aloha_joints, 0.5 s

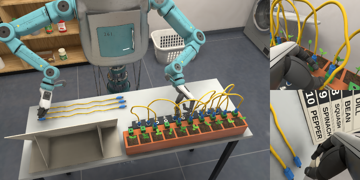R joints 51 78 -88 123 2 -72 65, 391 -450 54, 3 -57 -82, 100 1 3, 12, tips 15 27 124, 16 66 125, 6 43 74. L joints 37 44 -52 106 -2 -64 130, 585 239 108, 60 -42 -68, -59 -81 -2, 11, tips 15 -28 124, 15 -65 125, 6 -43 75. Torso joints 332. Base. Camera 1203 -108 987, -68 13 -72, 20 98 -1
[0.651, 0.765, -0.910, 1.847, -0.037, -1.117, 2.265, 0.11, 0.015, -0.028, 0.124, 0.015, -0.065, 0.125, 0.006, -0.043, 0.075, 0.895, 1.363, -1.545, 2.151, 0.035, -1.254, 1.128, 0.12, 0.015, 0.027, 0.124, 0.016, 0.066, 0.125, 0.006, 0.043, 0.074, 0.332, 0.000, 0.000, 0.000]

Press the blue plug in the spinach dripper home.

[0.730, 0.723, -0.960, 1.732, 0.016, -0.985, 2.198, 0.11, 0.016, -0.028, 0.124, 0.015, -0.064, 0.125, 0.006, -0.043, 0.075, 0.895, 1.363, -1.545, 2.150, 0.034, -1.254, 1.128, 0.13, 0.015, 0.027, 0.124, 0.015, 0.066, 0.125, 0.006, 0.043, 0.074, 0.332, 0.000, 0.000, 0.000]
